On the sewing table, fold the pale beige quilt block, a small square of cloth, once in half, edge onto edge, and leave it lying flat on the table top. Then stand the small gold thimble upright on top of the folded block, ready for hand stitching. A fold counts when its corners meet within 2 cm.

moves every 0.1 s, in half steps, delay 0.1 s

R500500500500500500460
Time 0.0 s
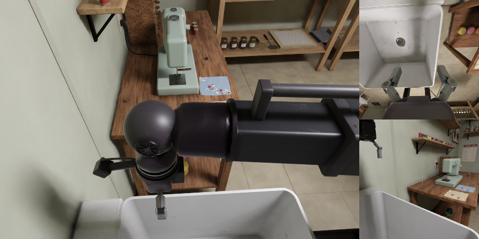C546 R488605304499600500494500600070e513556303

R506500517
R513500544
R523500578
R531500605
R537500618
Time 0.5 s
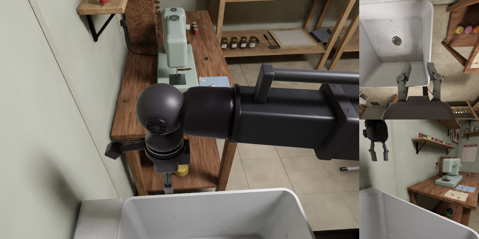C546 R492605316499600500494500600030e516556311

R536500620
R536500620
R536500622
R537500622
R537500622
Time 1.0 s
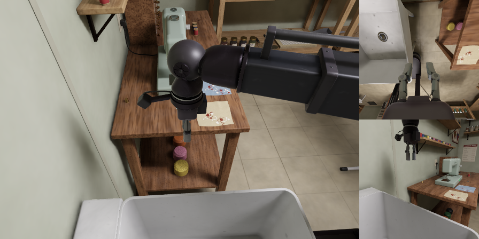C546 R502605352499600500494500600030e526556344

R536500620
R536500620
R536500622
R536500622
R536500622501498498500
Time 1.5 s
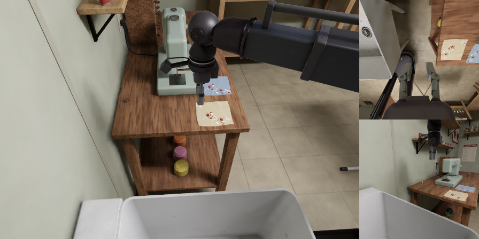C546 R512605384499600500494500600030e534556373

R536500620
R536500620
R536500620
R536500622
R536500622
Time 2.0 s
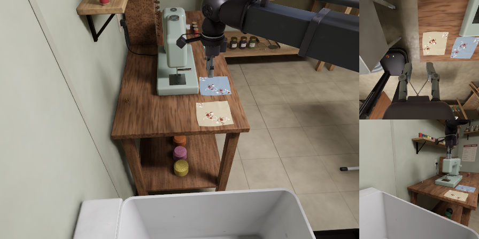C546 R521605414500600499493501600030e540556396

R536500620
R536500620
R531500607
R524500585
R516500552
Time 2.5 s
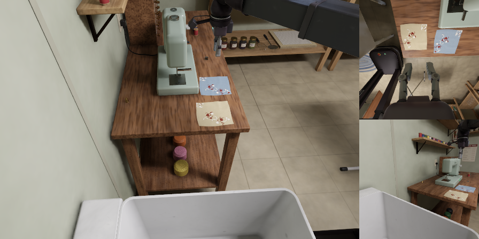C546 R530605444500600499493501600030e546556425

R507500520
hold
hold
hold
R500502500
R500508500e500510500
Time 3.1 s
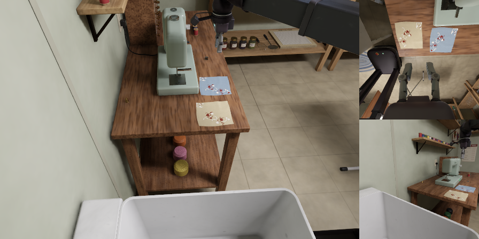C546 R531605449500600500493500600030e548556431

R500518500e500518500
R498528499e500530500
R498538499e500538500
R500546500e500542500
R500554500e502546501
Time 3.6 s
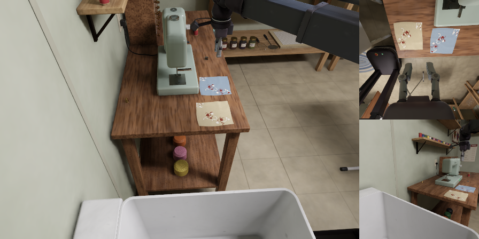C546 R531611449500600500493500600030e548562431

R500558500e500544500
R500558500e500544500
R500558500e500544500
R500558500e500544500
R500556500e500544500
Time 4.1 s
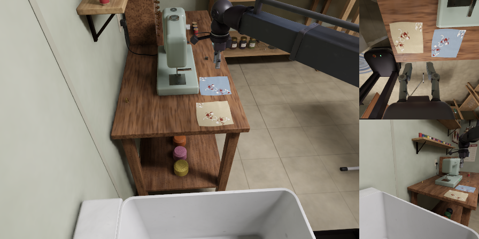C546 R531623449500600500493500600030e548575431

R500560500e500544500
R500558500e500544500
R500558500e500544500
R500558500e500544500
R500558500e500544500
